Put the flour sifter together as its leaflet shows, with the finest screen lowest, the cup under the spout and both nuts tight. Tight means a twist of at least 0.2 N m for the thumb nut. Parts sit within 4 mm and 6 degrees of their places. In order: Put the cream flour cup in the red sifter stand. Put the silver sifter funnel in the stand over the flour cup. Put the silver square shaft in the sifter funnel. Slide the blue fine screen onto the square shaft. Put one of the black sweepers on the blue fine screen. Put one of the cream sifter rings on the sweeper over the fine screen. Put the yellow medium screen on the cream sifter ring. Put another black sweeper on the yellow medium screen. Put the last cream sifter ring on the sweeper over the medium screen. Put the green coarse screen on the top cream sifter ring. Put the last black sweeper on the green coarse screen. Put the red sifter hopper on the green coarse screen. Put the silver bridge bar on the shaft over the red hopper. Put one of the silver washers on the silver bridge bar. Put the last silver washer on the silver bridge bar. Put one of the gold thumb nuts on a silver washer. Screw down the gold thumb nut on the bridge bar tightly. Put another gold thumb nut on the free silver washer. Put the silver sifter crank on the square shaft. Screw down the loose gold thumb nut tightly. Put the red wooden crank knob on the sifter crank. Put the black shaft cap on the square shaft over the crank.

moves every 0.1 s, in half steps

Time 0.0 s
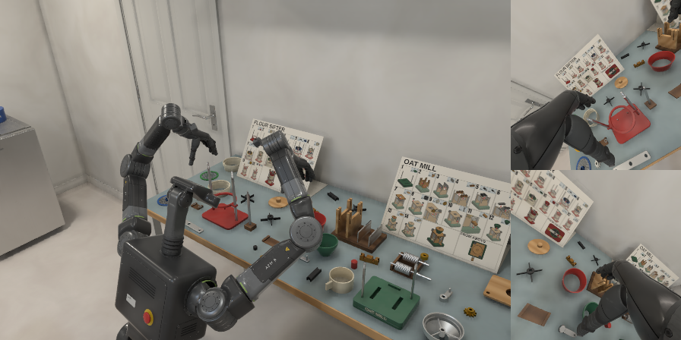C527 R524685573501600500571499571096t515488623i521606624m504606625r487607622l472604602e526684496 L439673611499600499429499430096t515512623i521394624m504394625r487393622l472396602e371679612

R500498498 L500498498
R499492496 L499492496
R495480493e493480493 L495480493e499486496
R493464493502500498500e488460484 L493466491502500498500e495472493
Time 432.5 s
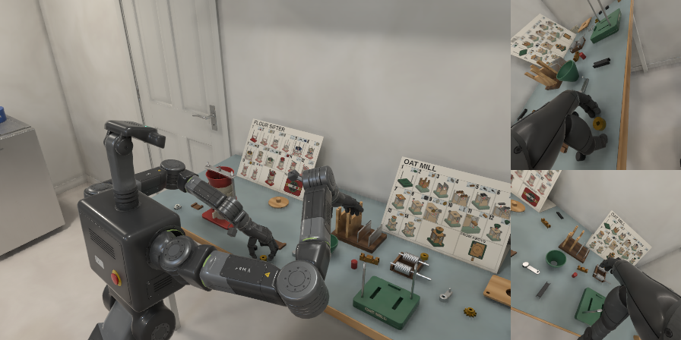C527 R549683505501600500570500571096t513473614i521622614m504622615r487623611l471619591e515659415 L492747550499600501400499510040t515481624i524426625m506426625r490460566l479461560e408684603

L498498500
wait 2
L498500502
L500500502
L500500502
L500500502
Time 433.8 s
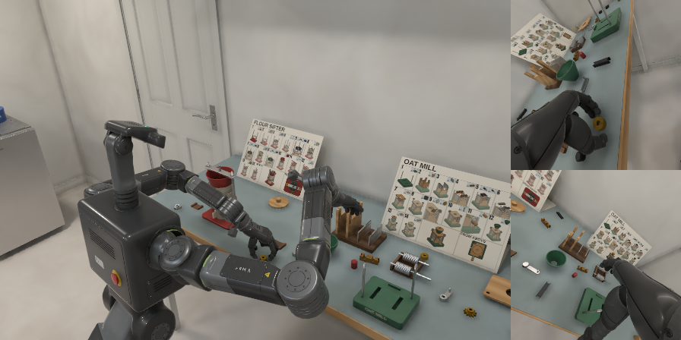C527 R549683505501600500570500571096t513473614i521622614m504622615r487623611l471619591e515659415 L492747550499600501400499510037t515479624i524428625m506428625r490460566l479461560e408684603

Li500504500m500504500
Lt500497500i500504500m500504500
Lt500497500i500504500m500504500
Lt500497500i500504500m500504500
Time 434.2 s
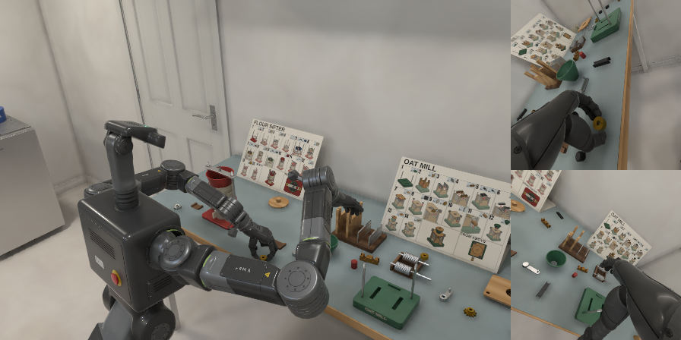C527 R549683505501600500570500571096t513473614i521622614m504622615r487623611l471619591e515659415 L492747550499600501400499510027t515475624i524433625m506433625r490460566l479461560e408684603

Lt500496500i500504500m500504500
Li500504500m500504500
Lt499496500i500504500m500504500
Lt499500500i499500500m501500500
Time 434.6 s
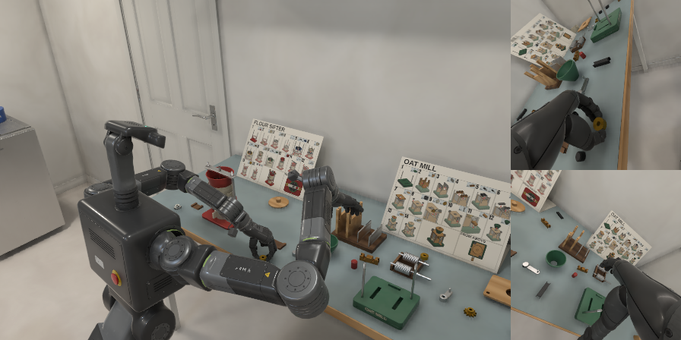C527 R549683505501600500570500571096t513473614i521622614m504622615r487623611l471619591e515659415 L492747550499600501400499510022t515473624i524436625m506437625r490460566l479461560e408684603

Lt500495499i500501499m500501499r500500499l500500499
Lt501490498i499503499m500503499r500500497l500500497
Lt501488497i500505499m499505498
Lr500500497
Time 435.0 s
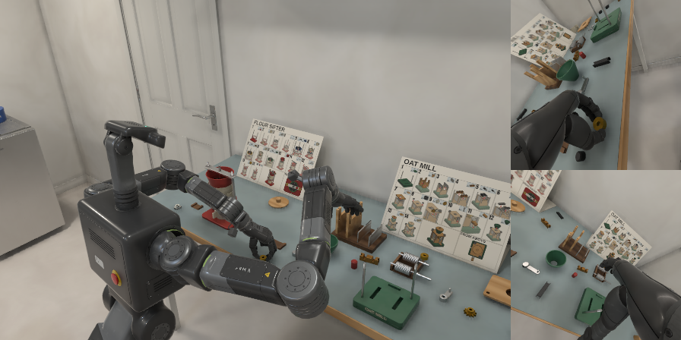C527 R549683505501600500570500571096t513473614i521622614m504622615r487623611l471619591e515659415 L492747550499600501400499510020t515471624i524436625m506436625r490460564l479461557e408684603

Lt501489497i499507498m500506498r500500497l501499498
L498496500l501499498
L498492500m500506498r500500497l501499498
L498486500r500500497l500500498
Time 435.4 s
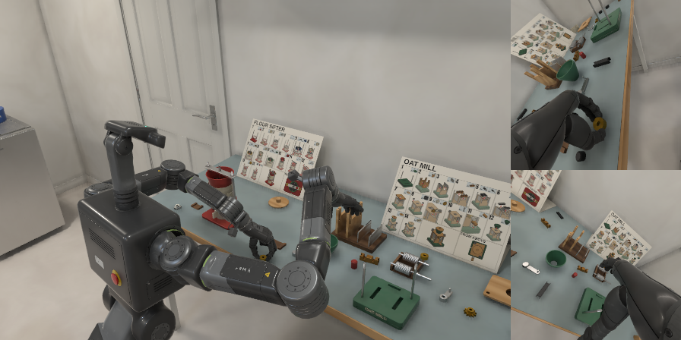C527 R549683505501600500570500571096t513473614i521622614m504622615r487623611l471619591e515659415 L492747550499600501400499510019t515471624i524436625m506437625r490460561l479460555e408684603

L498482500
L496478499r500499497l500500498
L496478499
L498482502
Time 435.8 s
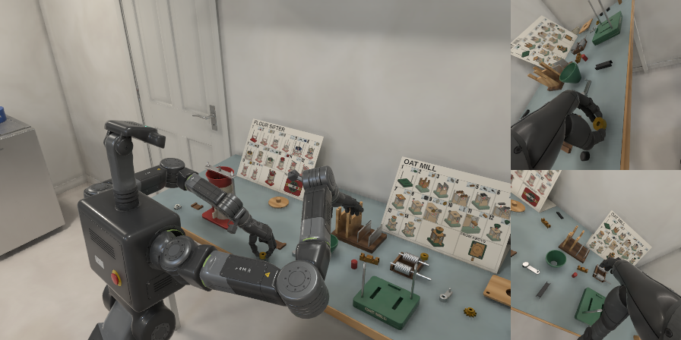C527 R549683505501600500570500571096t513473614i521622614m504622615r487623611l471619591e515659415 L492743550499600501400499510019t515471624i524436625m506437625r490459558l479460553e408682604

Lr499499499l500499499
hold
hold
L496486499r500499499l500499499
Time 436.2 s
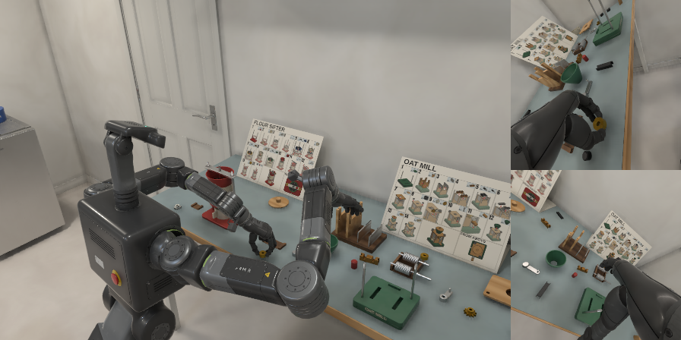C527 R549683505501600500570500571096t513473614i521622614m504622615r487623611l471619591e515659415 L492742550499600501400499510019t515471624i524436625m506437625r490458557l478459552e408682604

L496474501e501478504
L495456503
L493444505
L491428507
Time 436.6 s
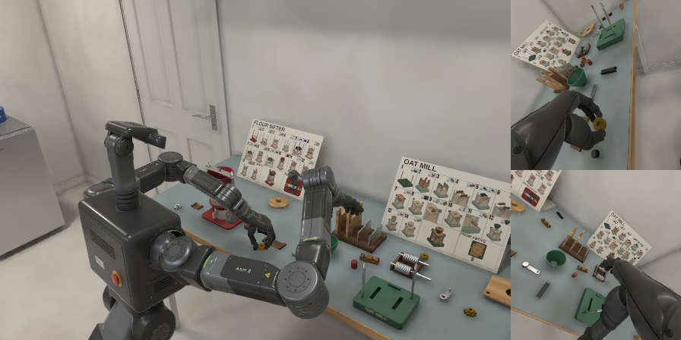C527 R549683505501600500570500571096t513473614i521622614m504622615r487623611l471619591e515660415 L491733551499600501400499510019t515471624i524436625m506437625r490458556l478458551e408676605

L488422510
L483422518500498500500
L479428529500494502500e473454514
L476428539498492502500
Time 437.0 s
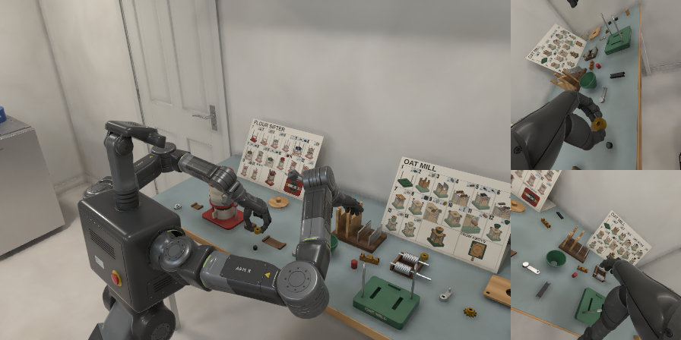C527 R549682505501600500570500571096t513473614i521622614m504622615r487623611l471619591e515659415 L488717556499600501400499507019t515471624i524436625m506437625r490458556l478458551e404667607

L471430540498490500500
L469432542500490500500
L471432542500490500500
L473432540500490500500
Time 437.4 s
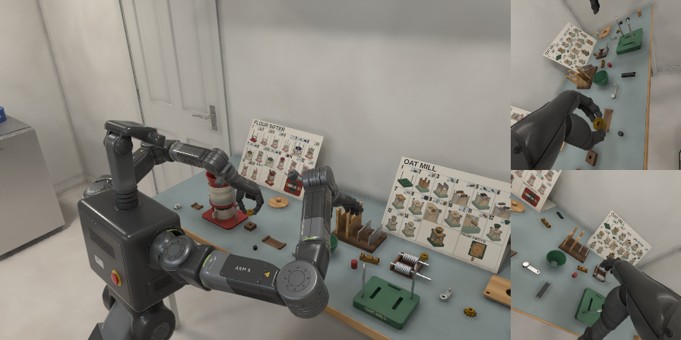C527 R549683505501600500570500571096t513473614i521622614m504622615r487623611l471619591e515659415 L482703564499600500400499500019t515471624i524436625m506437625r490458556l478458551e395660611

L473432540500490500500e464462509
L473434542500490500500
L472438546500490502500
R498492502502500498500 L473442556500488500500
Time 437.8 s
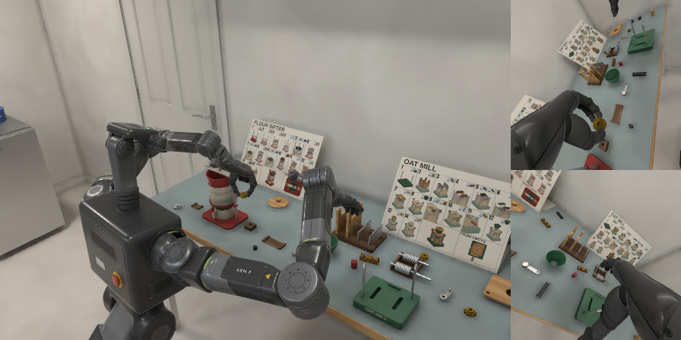C527 R549682505501600500570499571096t513473614i521622614m504622615r487623611l471619591e516661416 L477690573499600500400499492019t515471624i524436625m506437625r490458556l478458551e387654612

L474454565500486500500
L477462569500484500500
L481462572502484500500e467484503
L481462572502484500500
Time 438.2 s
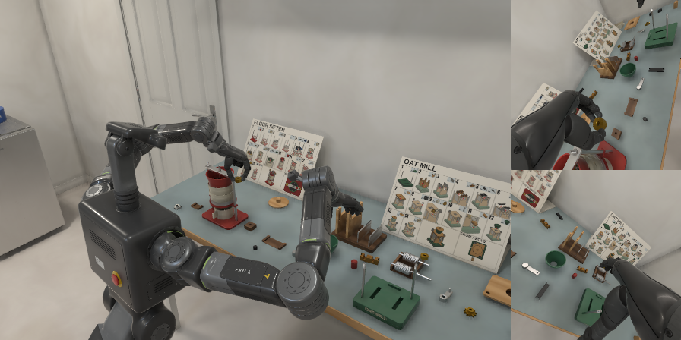C527 R549682505501600500570499571096t513473614i521622614m504622615r487623611l471619591e515661415 L473682588499600500402499481019t515471624i524436625m506437625r490458556l478458551e379651614

L479464572500484500500
R496500499 L477474571500486500500
L478482573500486500500
L479498570500488500500
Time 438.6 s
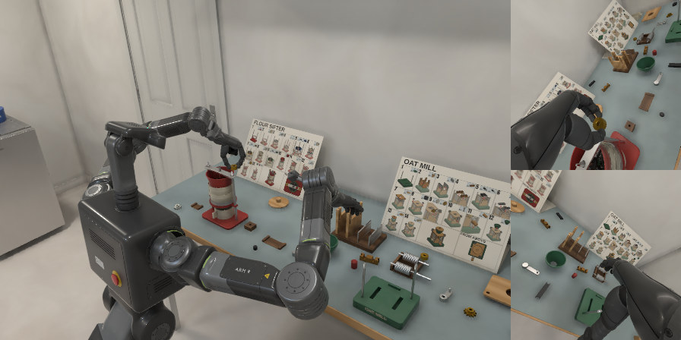C527 R549683505501600500570499571096t513473614i521622614m504622615r487623611l471619591e515660415 L468678602499600499404499471019t515471624i524436625m506437625r490458556l478458551e373651614

L481512566500492500500
L486524550502494500500e479510505
Re502500502 L491528529
L494522511
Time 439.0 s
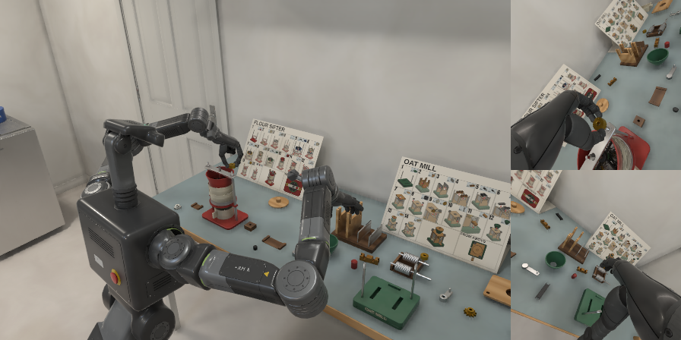C527 R549683505501600500570499571096t513473614i521622614m504622615r487623611l471619591e515659415 L466683611499600500405499468019t515471624i524436625m506437625r490458556l478458551e368653615

L495520505
L498502502
hold
hold
hold
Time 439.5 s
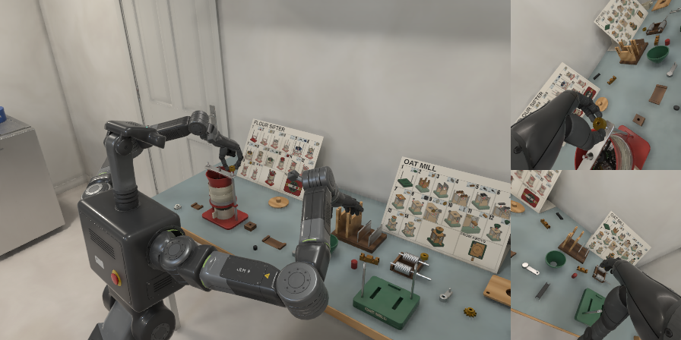C527 R549683505501600500570499571096t513473614i521622614m504622615r487623611l471619591e515660415 L466685612499600500405499468019t515471624i524436625m506437625r490458556l478458551e368655615

hold
L496498497502498498500
L494500497505498497500
L492500497504500499500e492494499
hold
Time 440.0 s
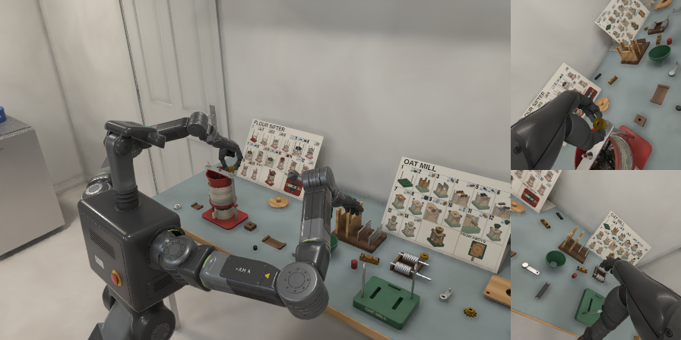C527 R549683505501600500570499571096t513473614i521622614m504622615r487623611l471619591e515660415 L465685612500600503406500467019t515471624i524436625m506437625r490458556l478458551e367655615

L496500497
L496506499
hold
hold
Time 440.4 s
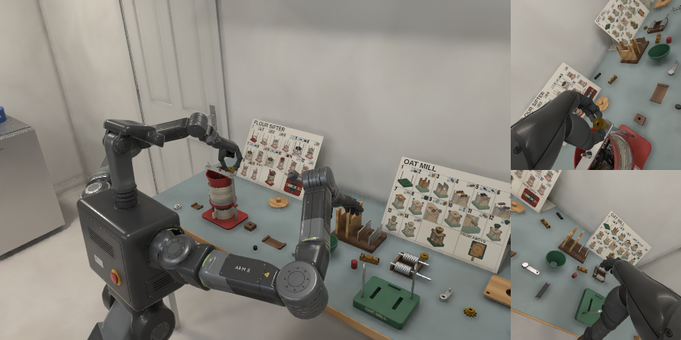C527 R549683505501600500570499571096t513473614i521622614m504622615r487623611l471619591e515660415 L465686611499600503406500467019t515471624i524436625m506437625r490458556l478458551e367655615

hold
L498498500
L500500500
L500502500
L498502500
L496502499
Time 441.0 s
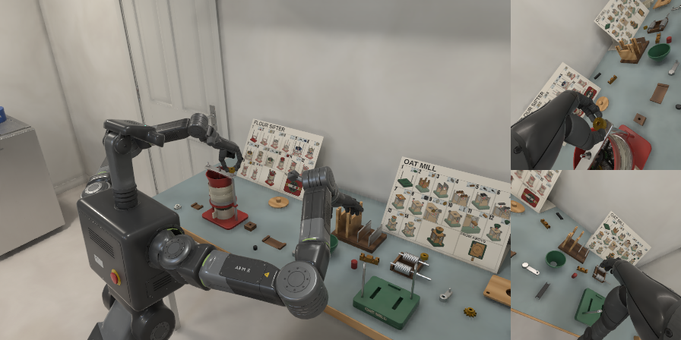C527 R549683505501600500570499571096t513473614i521622614m504622615r487623611l471619591e515660415 L466686611499600503405500467019t515471624i524436625m506437625r490458556l478458551e367655615

hold
L496500499
L498500500
L498500500
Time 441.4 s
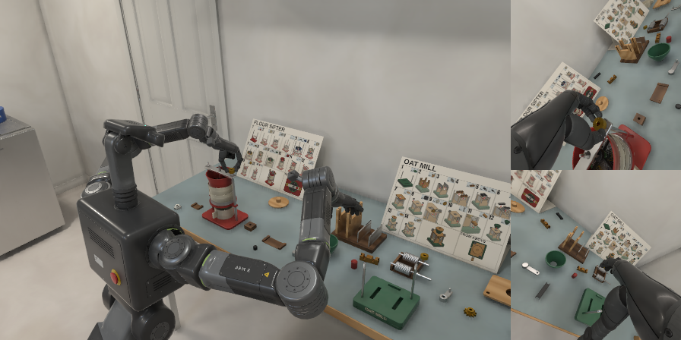C527 R549683505501600500570499571096t513473614i521622614m504622615r487623611l471619591e515660415 L465687611499600503406500467019t515471624i524436625m506437625r490458556l478458551e367655616

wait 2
L498498500
L498500500
hold
L496500499
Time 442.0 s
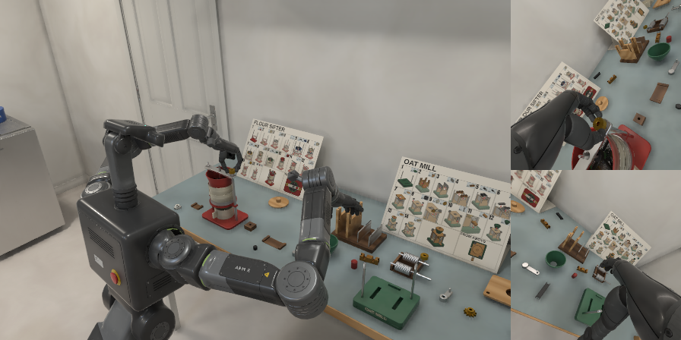C527 R549683505501600500570499571096t513473614i521622614m504622615r487623611l471619591e515660415 L466688611499600503406500467019t515471624i524436625m506437625r490458556l478458551e367656616

hold
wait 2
L498500500
hold
L498502500
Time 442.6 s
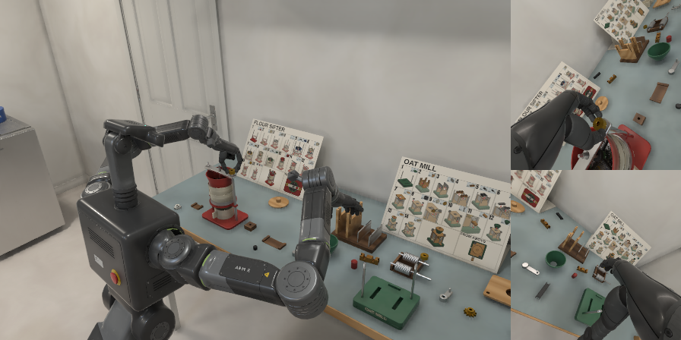C527 R549683505501600500570499571096t513473614i521622614m504622615r487623611l471619591e515660415 L465688611499600503406500467019t515471624i524436625m506437625r490458556l478458551e367656616

hold
hold
hold
L496500499
hold
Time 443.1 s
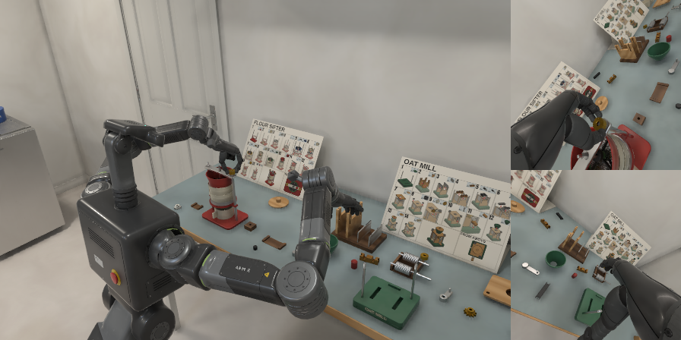C527 R549683505501600500570499571096t513473614i521622614m504622615r487623611l471619591e515660415 L466689611499600503406500467019t515471624i524436625m506437625r490458556l478458551e367656616

L498500502
L498500500
L498500500
hold
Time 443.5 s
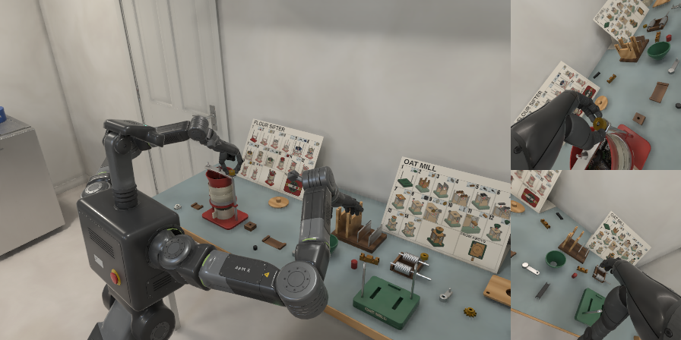C527 R549683505501600500570499571096t513473614i521622614m504622615r487623611l471619591e515660415 L465689611499600503406500467019t515471624i524437625m506437625r490458556l478458551e367656616

hold
hold
L498500500
hold
L496502499
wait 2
L498500502500506500500
L498500502500514500500
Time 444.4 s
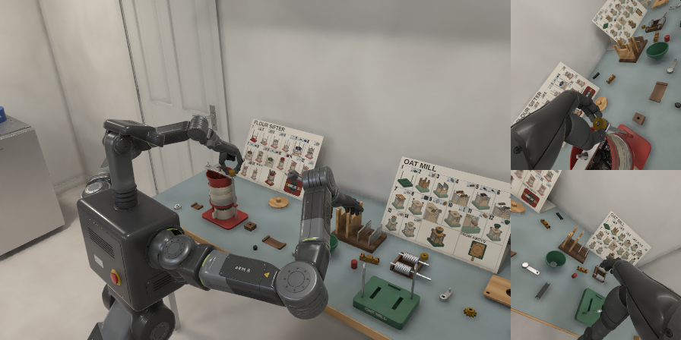C527 R549683505501600500570499571096t513473614i521622614m504622615r487623611l471619591e515660415 L465689612500600503405500470019t516471624i524437625m506437625r490458556l478458551e366657616

L498500502500524500500
L498500502500532500500
L496500501500540500500
L496500501498546498500
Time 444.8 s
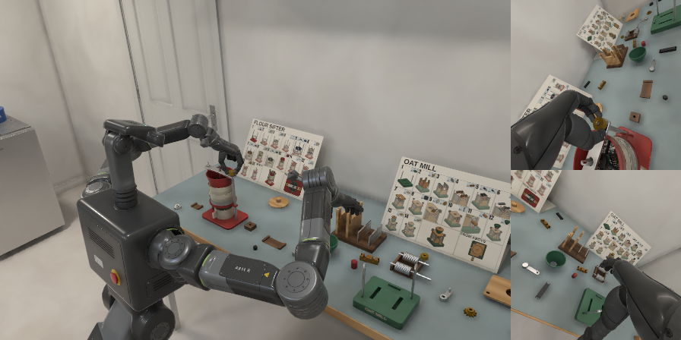C527 R549683505501600500570499571096t513473614i521622614m504622615r487623611l471619591e515660415 L465689612500600503400500494019t516471624i524436625m506438625r490458556l478458551e366659616

L498500502498550498500
L498500500500550500500
L498500500500550500500e518508501
L498500500500552500500
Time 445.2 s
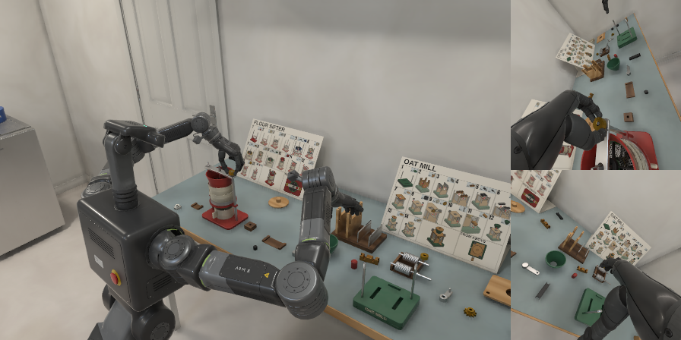C527 R549683505501600500570499571096t513473614i521622614m504622615r487623611l471619591e515660415 L466689612502600502405501530019t516471624i524436625m506438625r490458556l478458551e368662616

L498500500500552500500
L498500500500550500500
L496500499500550500500
L498500500500552500500
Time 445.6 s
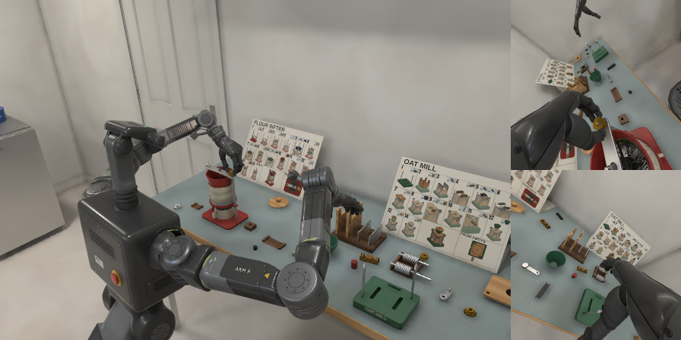C527 R549683505501600500570499571096t513473614i521622614m504622615r487623611l471619591e515660415 L466689612502600501422501563019t516471624i524436625m506437625r490458556l478458551e375664616

L498500500500550500500
L496500499500550500500e544496491
L496500499500550500500
L498500500500550500500
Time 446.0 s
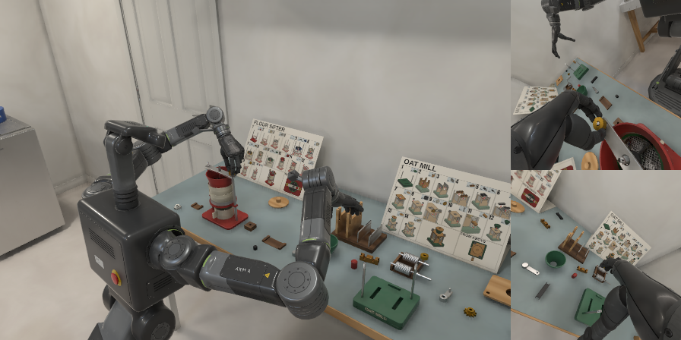C527 R549683505501600500570499571096t513473614i521622614m504622615r487623611l471619591e515660415 L466689612503600500450501586019t516471624i524436625m506437625r490458556l478458551e384664614

L498500500500550500500
L498500500502550500500
L498500500502544500500
L496500499500536500500
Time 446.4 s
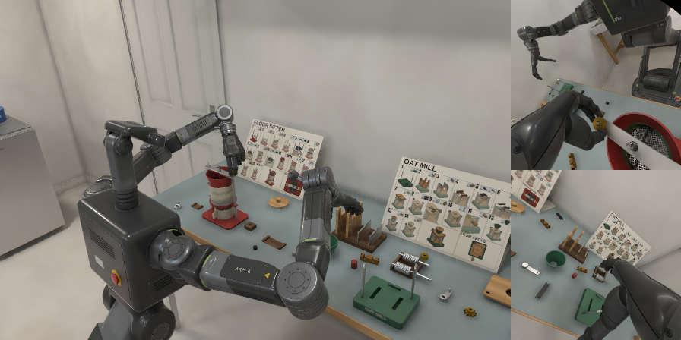C527 R549683505501600500570499571096t513473614i521622614m504622615r487623611l471619591e515660415 L466689612503600499481501598019t516471624i524436625m506438625r490458556l478458551e395663611

L496500499500528500500
L496500499502520500500
L496500499502510500500
hold
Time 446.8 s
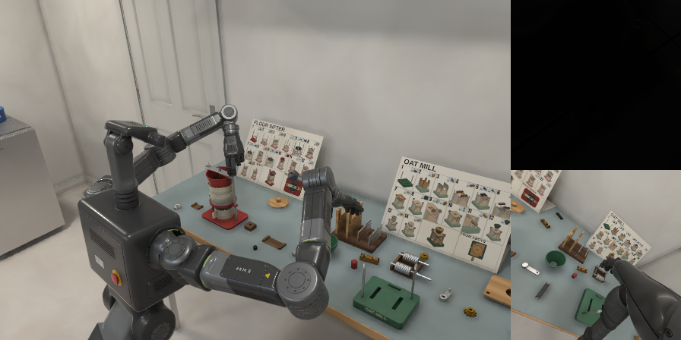C527 R549683505501600500570499571096t513473614i521622614m504622615r487623611l471619591e515660415 L466689612503600499493501600019t516471624i524437625m506438625r490458556l478458551e399662609

hold
Lt499491498i500504499m500504499
Lt500497500i500501500m500501500
Lt500501500i500499500m500499500
Lt500501500i500498500m500499500
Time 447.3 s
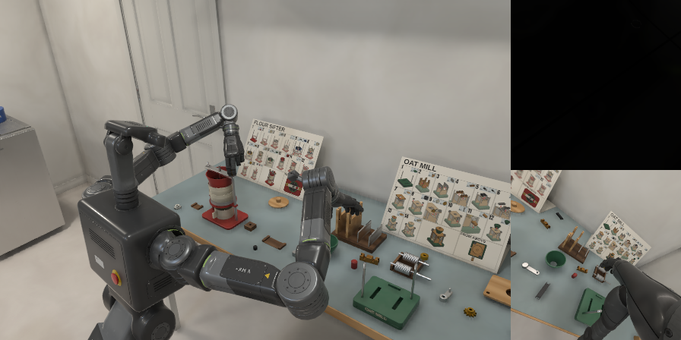C527 R549683505501600500570499571096t513473614i521622614m504622615r487623611l471619591e515660415 L466689612503600499493501600021t516473625i524436625m506437625r490458556l478458551e400662609

Lt500502500i500498500m500498500
Lt500502500i500497500m500497500
L498498500500500500500t500504500i500495500m500493500r500501501l500501501
Lr500503503l500500503
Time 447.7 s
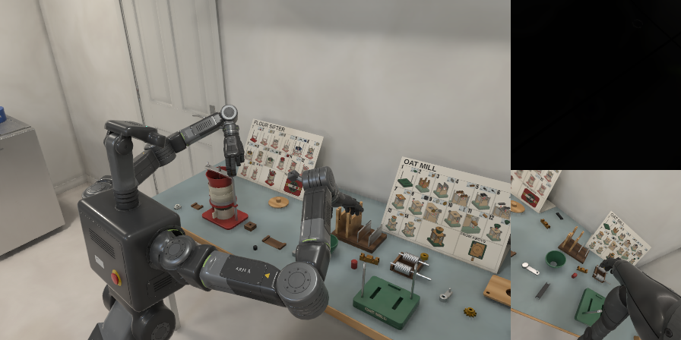C527 R549683505501600500570499571096t513473614i521622614m504622615r487623611l471619591e515660415 L466690612503600499493501600027t516475625i524433625m506433625r490458556l478458551e400662609

Lr500502506l500501504
Ll501502506
L496498501500498500500i500499500
L496498501500488500500t499500500r500500502l500501502
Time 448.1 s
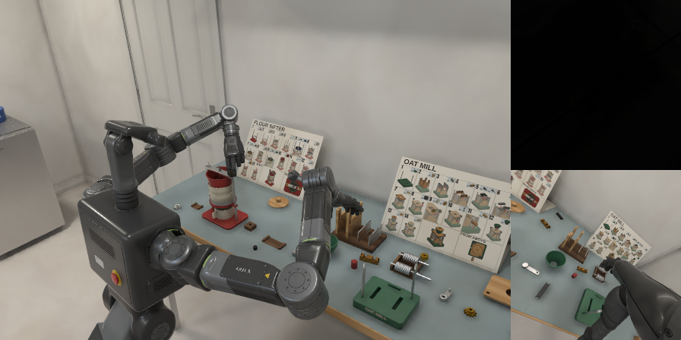C527 R549683505501600500570499571096t513473614i521622614m504622615r487623611l471619591e515660415 L466690612503600499492501600033t516477625i524430625m506429625r490460562l479460557e400662609

L496498501500472500500r500500502l500500502e470500513
L498498500500456500500r500500502
L496498499500440500500r500500502
L496500499500424500500r500500502
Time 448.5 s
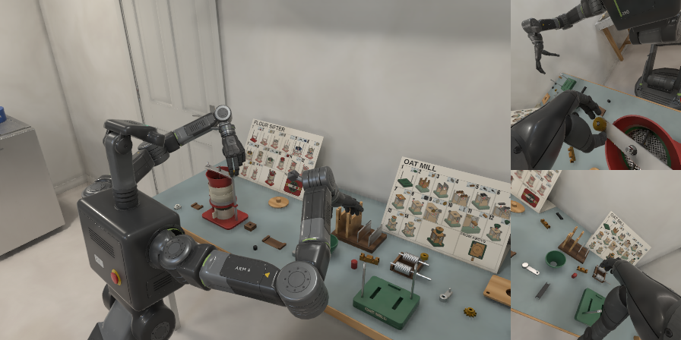C527 R549683505501600500570499571096t513473614i521622614m504622615r487623611l471619591e515660415 L466690612502600500464500593033t515477625i524429625m506429625r490460564l478460559e391663612

L496496501500412498500r500500502l501501501e409504526
L496496499500404498500
L496498499500402498500
L498496498500402498500
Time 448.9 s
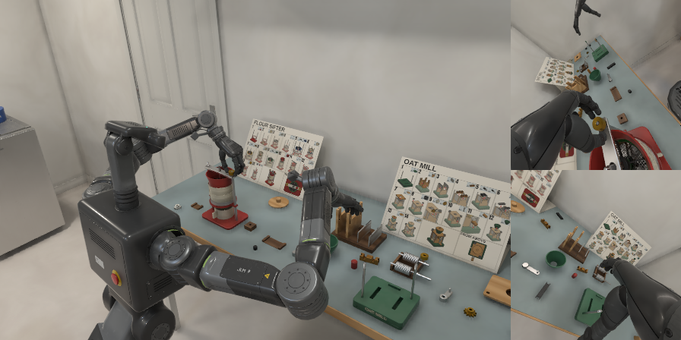C527 R549683505501600500570499571096t513473614i521622614m504622615r487623611l471619591e515660415 L466690612501600502414500551033t515477625i524429625m506429625r490460566l479461560e373663616

L498496498500404498500e449472500
L498496500498404500500
L498496500498404500500
L498500500500402500500
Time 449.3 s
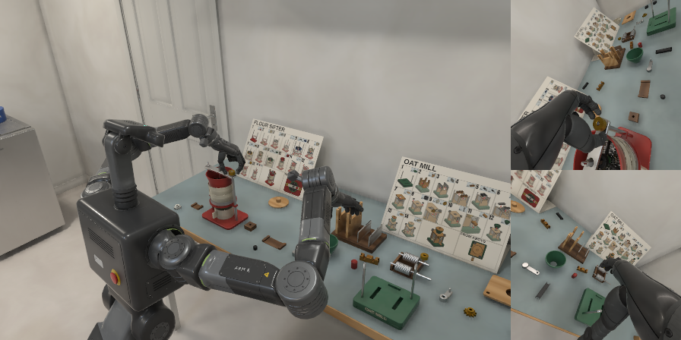C527 R549683505501600500570499571096t513473614i521622614m504622615r487623611l471619591e515660415 L465690612499600502401500485033t515477625i524429625m506429625r490460566l479461560e366658616

L500498498502402498500e530460493
Re502506502 L500496498500402500500
L498496500500402500500e563462486
Re502508502 L498502500500402502500
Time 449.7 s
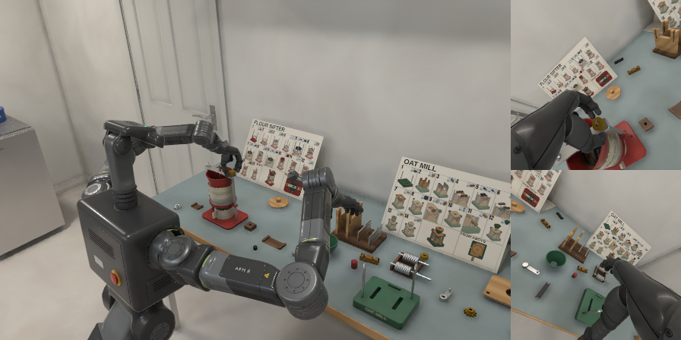C527 R549683505501600500570499571096t513473614i521622614m504622615r487623611l471619591e515660415 L465690611498600501434500425033t515477625i524429625m506429625r490460566l479461560e374651614

L498492500502402500500e583464475
Re502506502 L496504499500402502500e585458465
L498492500500402502500e579430450
L496502499499402504500e578430440
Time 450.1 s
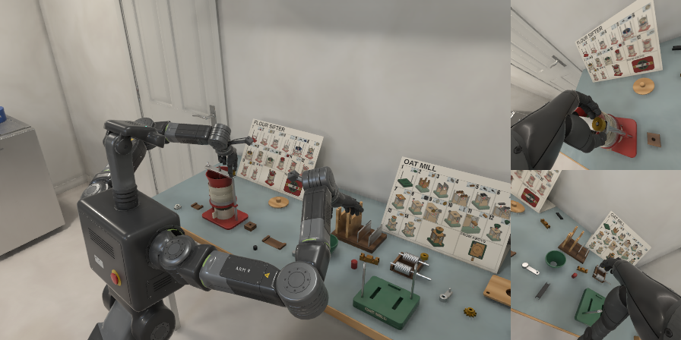C527 R549683505501600500570499571096t513473614i521622614m504622615r487623611l471619591e515661415 L466690611497600500498500400033t515477625i524429625m506429625r490460566l479461560e391642608

L498490500502402502500e576428431
L496496499500402502500e574444431
L496496501500404500500e568476444
L498496502500416500500
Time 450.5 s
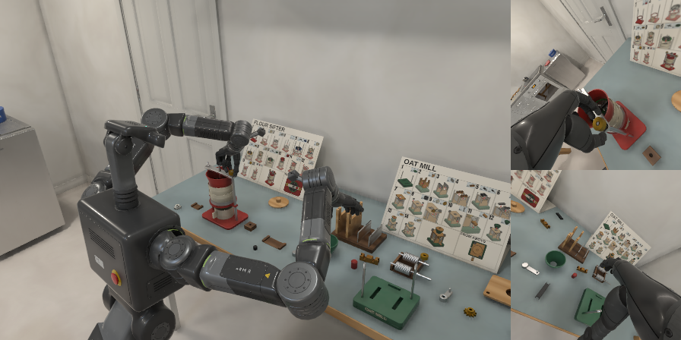C527 R549682505501600501570499571096t513473614i521622614m504622615r487623611l471619591e515660415 L466689611497600498563500423033t515477625i524429625m506429625r490460566l479461560e406631595

L498498502500432500500e547512471
L496498499500448500500e535500469
L496498499500464500500e527494472
L496498499500480500500
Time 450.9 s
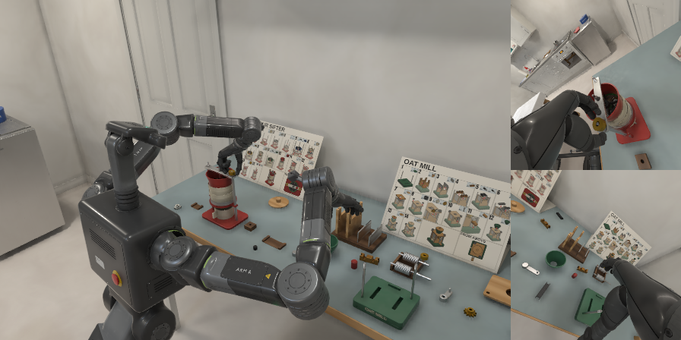C527 R549683505501600500570499571096t513473614i521622614m504622615r487623611l471619591e515661415 L466690611498600497589501454033t515477625i524429625m506429625r490460566l479461560e413632589

hold
hold
hold
hold
hold
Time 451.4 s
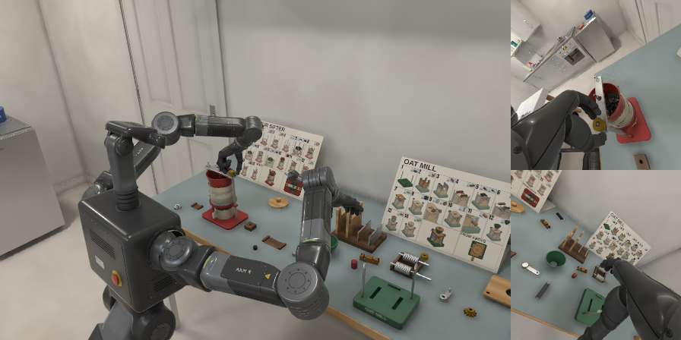C527 R549683505501600500570499571096t513473614i521622614m504622615r487623611l471619591e515661415 L466689611498600497590501456033t515477625i524429625m506429625r490460566l479461560e414632589

Lt500497500i500502500m500503500
Lt500494500i500504500m500505500
hold
Lt500495500i500504500m500505500
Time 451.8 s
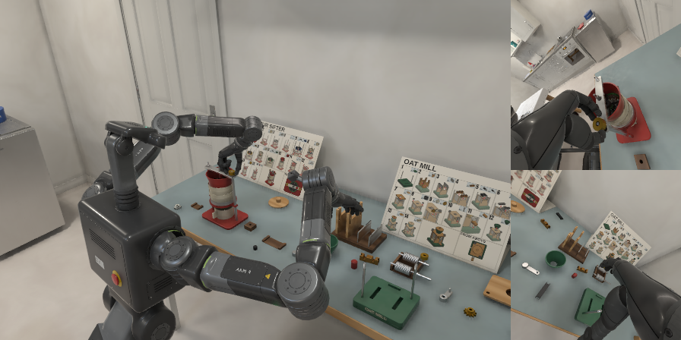C527 R549683505501600500570499571096t513473614i521622614m504622615r487623611l471619591e515661415 L466689611498600497590501456025t515473625i524433625m506434625r490460566l479461560e414632589

Lt500500499i500504500m500505500
Lt500501500i500504500m500505500
L496498499500502500500i500504500m501500500
L498498500500510500500i500505500
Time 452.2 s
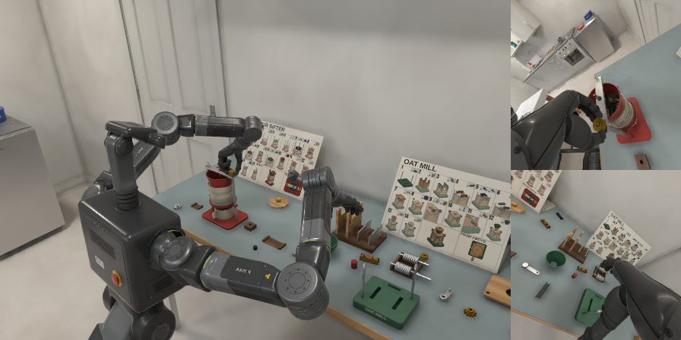C527 R549683505501600500570499571096t513473614i521622614m504622615r487623611l471619591e515661415 L466689611498600497589501455023t515474625i524437625m506436626r490460566l479461560e414632589

L498498498500522500500t500499500i499500500m500501500
L498498498500534500500t501494499i499502499m500504499r500500499l500500499
L498498500500546498500t501490498i499504499m500506498r500500497l500500498
L498498502500560498500t501488497i499507498m500507497l500500497e462470510
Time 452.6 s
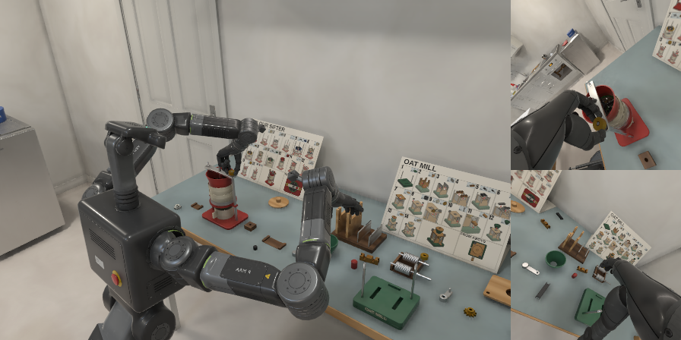C527 R549683505501600500570499571096t513473614i521622614m504622615r487623611l471619591e515661415 L466689611498600498574500432021t515472624i524436626m506437626r490460564l479461559e410629590

L496498499500570500500t500491498i499506499r500500497l501500497
L498498500500576500500t501490497i499505498r500500497
L498498500500578500500t500493498i499504498m500505498r500500497l501499497
L498498500500576498500r500500497e438486523
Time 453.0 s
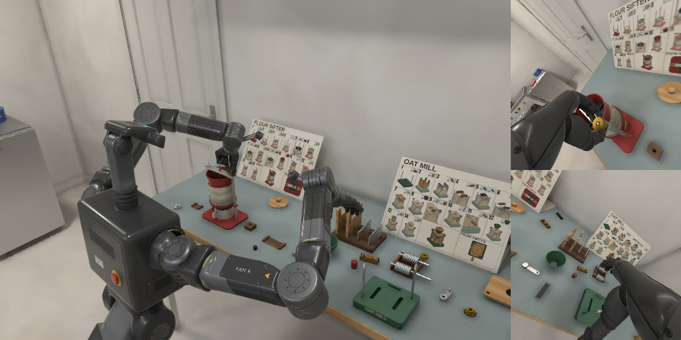C527 R549683505501600500570499571096t513473614i521622614m504622615r487623611l471619591e515660415 L466689611496600500528501404020t515472624i523436625m506437625r490460561l479461555e399624594

L498498500500576498500i500504499r500500497l500500498
L496498499500576500500r500499497l500500498
L496496499498576500500e432506532
L498498500498574500500
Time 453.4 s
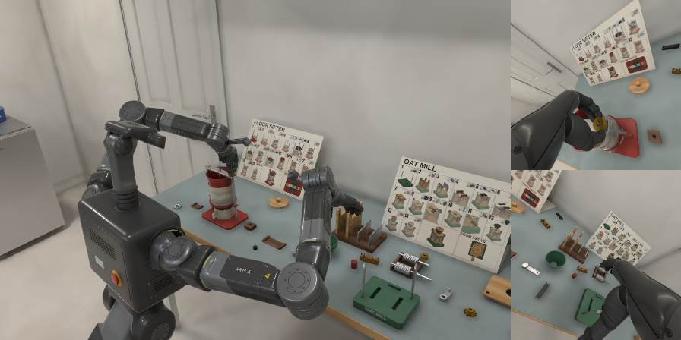C527 R549682505501600500570499571096t513473614i521622614m504622615r487623611l471619591e515660415 L466689611497600501473500404021t515472624i524437625m507437625r490459558l479460553e385624600

L498498500500574498500r499499499l500499499
L496498499500576498500e432528532
L496498499498576498500
L496498499498576500500r500498499l500499499
